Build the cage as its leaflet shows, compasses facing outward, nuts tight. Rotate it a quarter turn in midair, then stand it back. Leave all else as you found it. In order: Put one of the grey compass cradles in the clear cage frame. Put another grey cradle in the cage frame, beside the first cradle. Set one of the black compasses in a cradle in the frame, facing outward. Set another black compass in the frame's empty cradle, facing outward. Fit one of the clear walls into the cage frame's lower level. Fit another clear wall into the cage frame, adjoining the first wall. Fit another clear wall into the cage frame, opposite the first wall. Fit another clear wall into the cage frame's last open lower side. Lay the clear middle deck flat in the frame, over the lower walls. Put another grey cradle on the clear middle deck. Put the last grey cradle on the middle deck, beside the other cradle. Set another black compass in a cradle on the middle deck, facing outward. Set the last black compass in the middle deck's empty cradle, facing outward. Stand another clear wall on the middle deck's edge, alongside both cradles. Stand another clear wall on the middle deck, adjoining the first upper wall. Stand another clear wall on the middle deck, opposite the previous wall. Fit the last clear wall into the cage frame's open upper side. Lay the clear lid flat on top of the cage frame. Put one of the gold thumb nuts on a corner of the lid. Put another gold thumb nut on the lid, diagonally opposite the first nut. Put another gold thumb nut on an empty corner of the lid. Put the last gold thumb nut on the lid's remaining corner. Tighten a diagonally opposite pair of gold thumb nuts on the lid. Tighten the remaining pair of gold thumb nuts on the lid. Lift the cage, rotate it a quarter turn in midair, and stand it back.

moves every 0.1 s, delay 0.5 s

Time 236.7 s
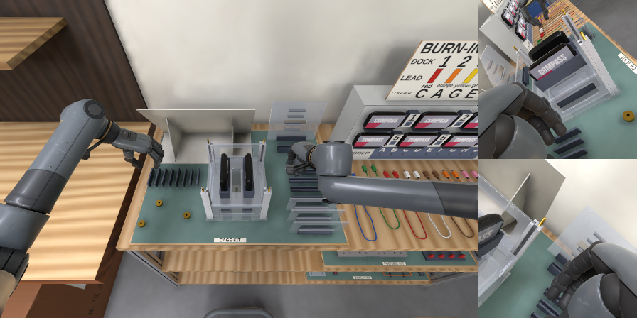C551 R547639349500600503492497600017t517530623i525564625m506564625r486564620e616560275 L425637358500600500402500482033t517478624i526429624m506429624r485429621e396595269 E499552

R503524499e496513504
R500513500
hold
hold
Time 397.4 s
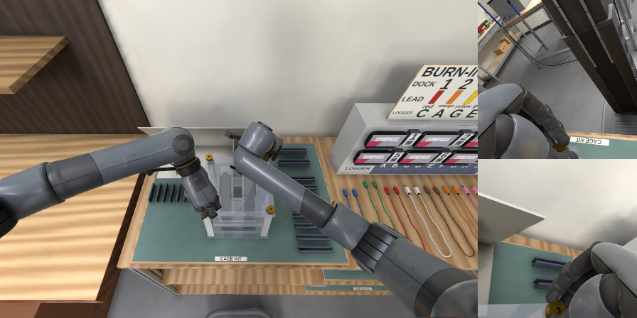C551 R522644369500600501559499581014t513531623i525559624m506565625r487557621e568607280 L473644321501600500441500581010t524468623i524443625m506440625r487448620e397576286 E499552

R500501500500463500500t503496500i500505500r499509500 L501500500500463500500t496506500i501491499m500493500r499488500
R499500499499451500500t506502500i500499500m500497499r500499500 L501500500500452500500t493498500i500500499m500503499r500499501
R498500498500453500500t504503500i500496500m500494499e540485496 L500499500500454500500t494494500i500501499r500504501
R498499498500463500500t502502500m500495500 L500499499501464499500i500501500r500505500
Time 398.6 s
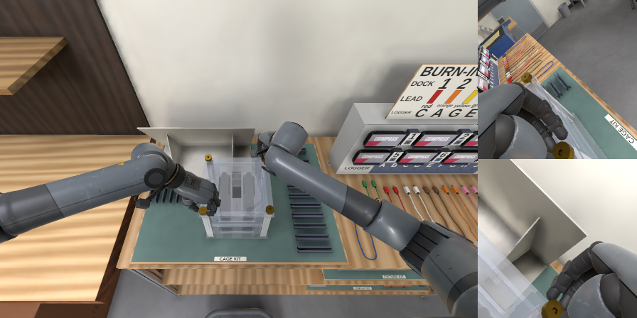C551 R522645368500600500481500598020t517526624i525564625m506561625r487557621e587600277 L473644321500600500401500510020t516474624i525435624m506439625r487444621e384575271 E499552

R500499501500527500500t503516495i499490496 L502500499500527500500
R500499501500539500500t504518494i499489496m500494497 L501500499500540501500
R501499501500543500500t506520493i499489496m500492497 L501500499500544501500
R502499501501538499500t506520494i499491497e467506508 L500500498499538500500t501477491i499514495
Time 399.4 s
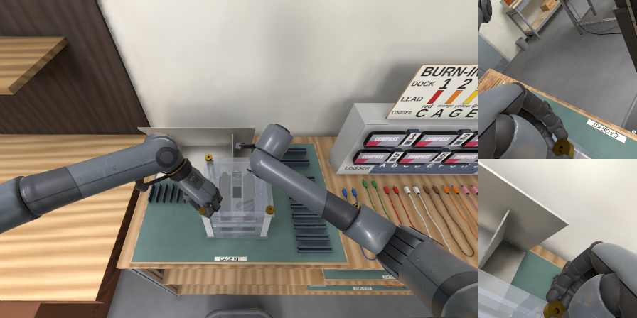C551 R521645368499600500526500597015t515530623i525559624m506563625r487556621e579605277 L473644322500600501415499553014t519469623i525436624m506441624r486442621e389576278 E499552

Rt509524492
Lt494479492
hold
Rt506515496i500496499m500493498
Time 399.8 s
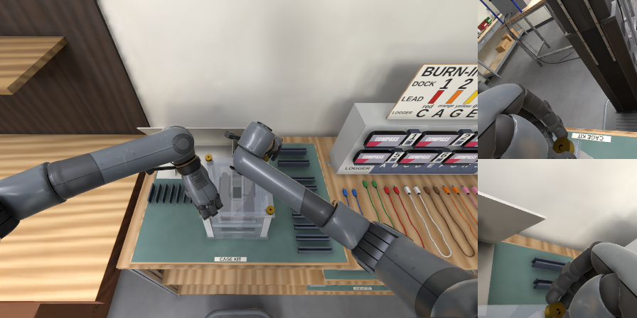C551 R521645369500600501555499583015t513529623i524558623m506563625r487556621e568606279 L473644322500600501436500577013t522468623i525435624m506442624r486442621e396577286 E499552

R503499499500501500500t501503500i500499500m500499500
Rt500499500i500501500m500501500r500501500
Rt500499500i500502500m500501500r500502500 Lt494480492i499517494
R502499498500495500500t501499500i500502500m500502500r500503500
R501499498500485500500t501499500i500503500m500503500r500503500
R501500498500474500500t501498500i500504500m500504500r500504500
R501500498500462500500t500498499e537491493
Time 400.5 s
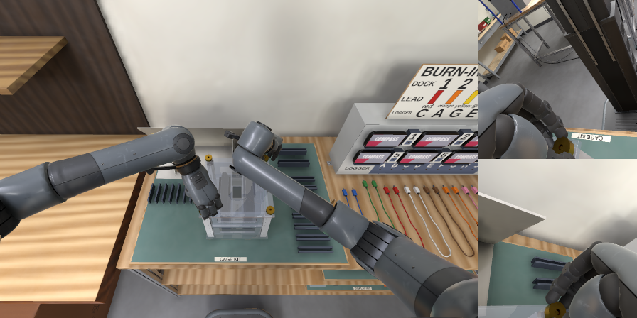C551 R522644369500600501556499583017t512528623i525558624m506564625r487557621e568606280 L473644322500600501436499577013t520468623i525435625m506442624r486442621e396577286 E499552

R500499497500454500500t500498499
R499499497500451500500
R498499497500451501500t501501500i500501500r500502500
R498499498500451501500t502502501i500503501r499507500 Lt494479492
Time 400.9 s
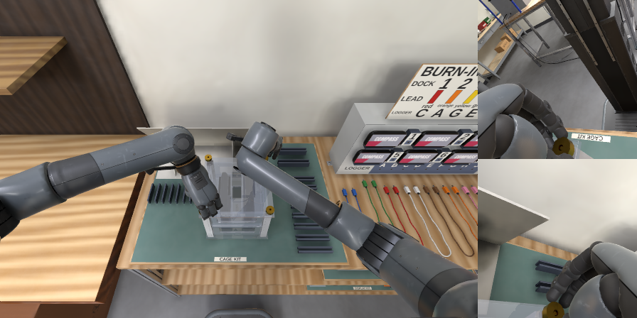C551 R522644369500600500543500590022t513525623i525561624m506566625r486560621e570606279 L473644322500600501436499577013t519469623i525435624m506442624r486442621e396577286 E499552

R499498498501451501500t503502501i500503501
R500498498500452501500i500503501
R501498498500455501500t502504500i500497500m500495499r500495500
R501498498500463502500t501505500i500495500m500494499r500495500
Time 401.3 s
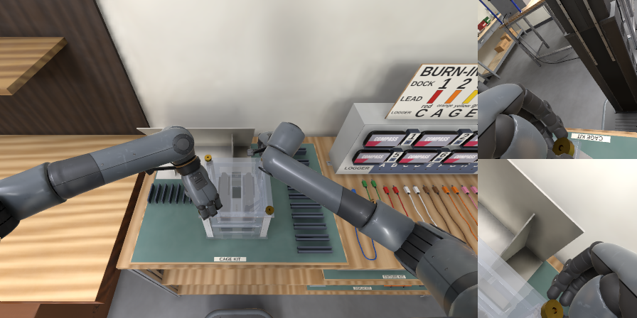C551 R522645368501600499478501598027t513523622i525564624m506568625r486562621e585601277 L473644322500600501436499577014t519469623i525436624m506442624r486442621e396577286 E499552

R500498499500474502500t501505500i500495500m500494500r500495500
R499498498500487501500t500504500i500499500m500495500r500495500
Rt500499500m500495500r500495500
Rt500501500i500498500m500499500r500495500
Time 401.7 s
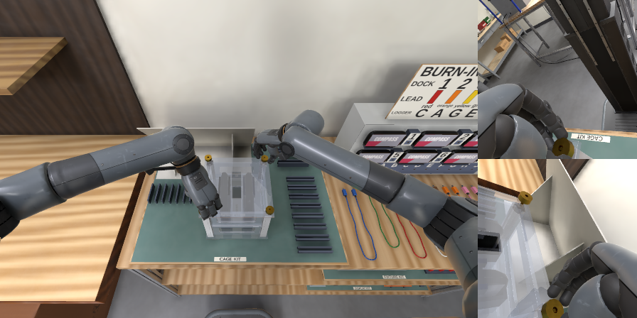C551 R522646368502600499420502560026t516525623i525567625m506568625r485569621e595588283 L473644322500600501436499577014t517469623i525436624m506442624r486442621e396577286 E499552

Rt501509498i499493499m500498499r500496500
Rt502519495i499489497m500496498
Rt502520494m500495497
R500498498t502520494i499489496m500493497r500498500
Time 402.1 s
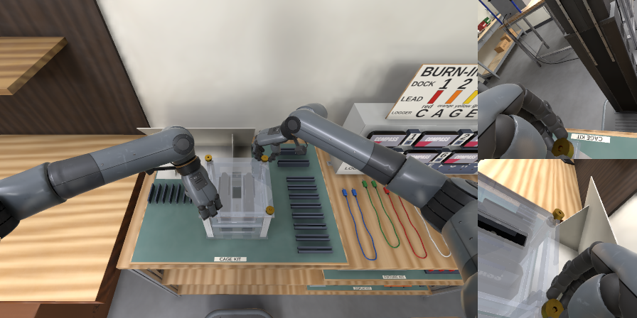C551 R522645368500600499405501532018t517528624i525564625m506561625r486561621e593583289 L473644321500600501437499577014t516469623i525436624m506441624r486442621e396577286 E499552

Rt502519494
R499498498
hold
hold
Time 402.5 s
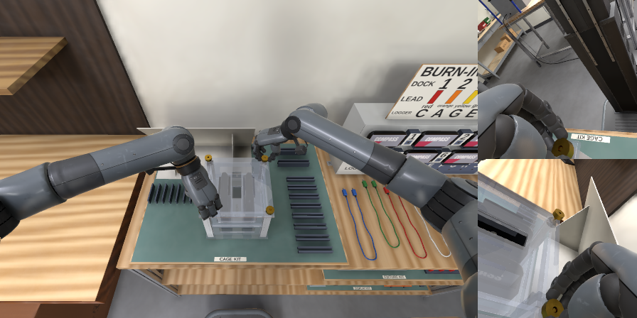C551 R522645368500600499405501532016t517529624i525562625m506561625r487557621e593583289 L473644322500600501437499577014t516469623i525436624m506441624r486442621e396577286 E499552

R499498498500512500500t503521493i499487496
R499498499500526500500t502519494i499489496
R500498499501537500500t503520493i499488496
R500498499501542500500t505519494i499489496
R500499499500548500500t508519494
R500499500500553500500t510521494i499488496m500491497
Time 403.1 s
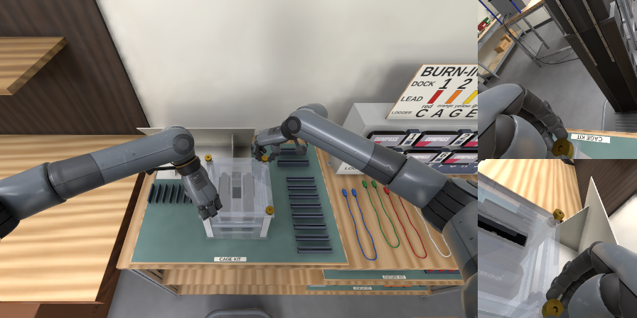C551 R522645367500600499405500532015t516530623i525562625m506561625r487555621e593583289 L473644321500600501437500577014t516469623i525436624m506441624r486442621e396577286 E499552

R499498499501556500500t512523492i499487495m500491496
R499498499501557499500t514526491i499484495
R498498499500552500500i499484494m500494497
R495498498500542500500t514525491i499483494m500499500
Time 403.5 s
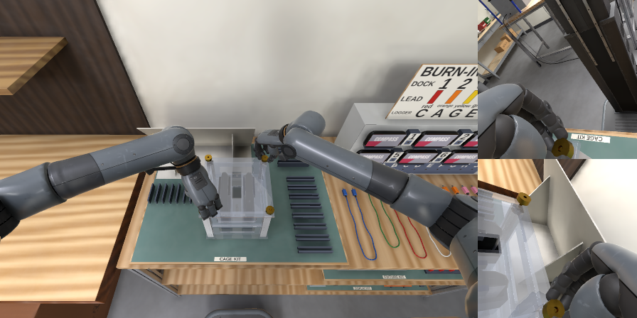C551 R522645367500600499432501573015t511530623i525561625m506562625r487555621e596588282 L473644322500600501437500577014t516469623i525436624m506441624r486442621e396577286 E499552

R496499499500527499500t514525491
R496499499500512499500
hold
Rt515523491i498482493 L500499498
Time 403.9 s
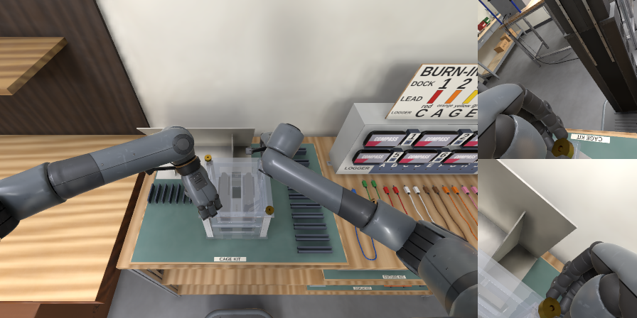C551 R523645368500600500507500600010t510532623i525562625m506555622r487555621e583602278 L472644322500600501437499577014t516469623i525436624m506441624r486442621e395577286 E499552

Rm500498499
Rt508512497i499491497m500499500 Lt499489497i499508498m500502500
Rt499500500i500499500m500501500 Lt500501500i500501500m500501500
Rt500499500i500501500m500502500r500501500 Li500499500m500499500r500499500
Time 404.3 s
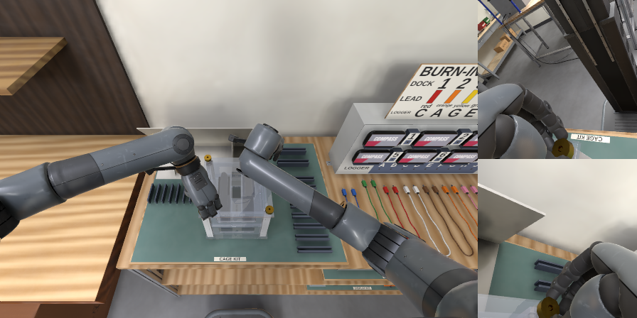C551 R523645368500600501547499588009t511533622i525562625m506555623r487555621e572606279 L472644322500600501437499577014t516470623i525436624m506441624r486442621e395577286 E499552

R494499501t501499500i500501500m500503500r500502500 Lt499501500i500498500m500498500r500498500
Rt502499500i500502500m500503500r500503500 L499500499t499501500i500498500m500497500r500497500
R496499500t502498500i500503500m500503500r500504500 Li500497500m500497500r500496500
Rt505492500i501508499m500511501r499509500 Lt500507500i501492500m500489500r499488500
R498500500t507489500i501508499m500514501r499513500 Lt500507500i501494500m500487500r499488500
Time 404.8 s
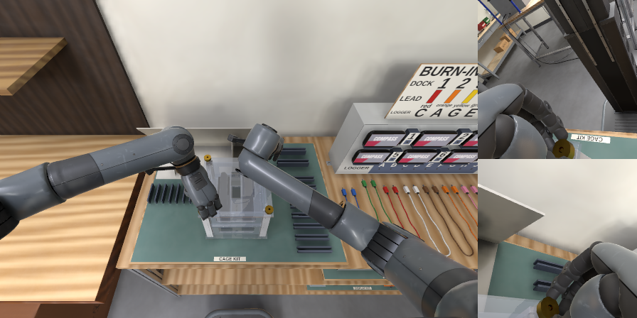C551 R522645368500600501548499588010t510532623i525563625m506555622r487555621e571606279 L472644322500600501437499577017t517472623i525436624m506442624r486442621e395577286 E499552

Rt506491500i500505499m500515501r499512500 L500500501t500505500
Rt503497501m500506501 Lt500501500m500497500
Rt501501501m500500501
R501500499500501500500
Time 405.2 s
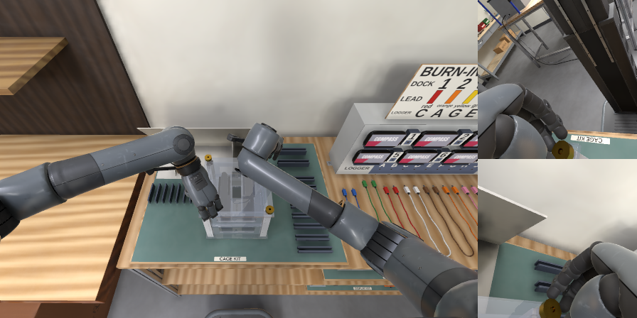C551 R522644369500600501548499588018t510528623i525566625m506560623r486559621e571606280 L473644321500600501437499578022t516474624i525433624m506438624r486438621e396577287 E499552

Lm500501501
hold
R499500500
hold
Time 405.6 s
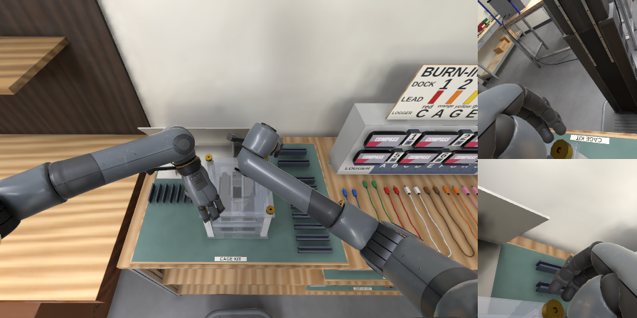C551 R522644368500600501547499588038t517519623i526573624m506575624r485572621e572605280 L473644321500600501437500578036t516480624i526428624m506426624r485427621e396577286 E499552

R500500500
hold
hold
hold
hold
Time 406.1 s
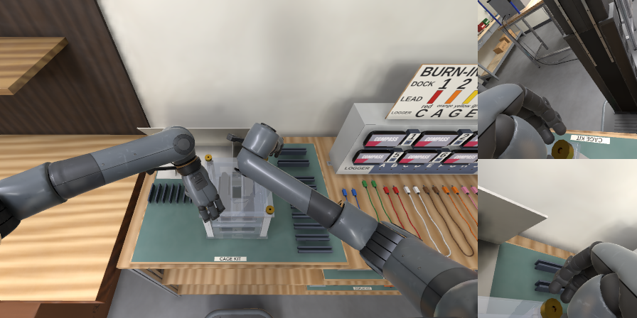C551 R522644368500600501548499588035t517521624i526573624m506573625r485573621e571606280 L473644321500600501437500578035t516480624i526428624m506428625r485427621e396577286 E499552

hold
R500501501
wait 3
R500496500500495500500
R500493499500490500500
R501490497500486500500e517495499
